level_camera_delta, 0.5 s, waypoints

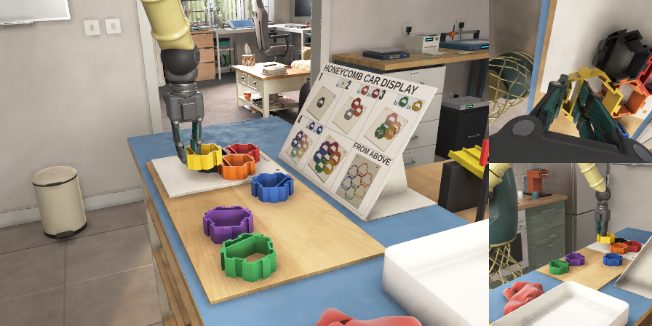R -152 353 979, -1 100 -1, 94 1 35, 20. Base. Camera 451, -2 37 93, 100 4 0

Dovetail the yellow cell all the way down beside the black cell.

R499504499500500499480
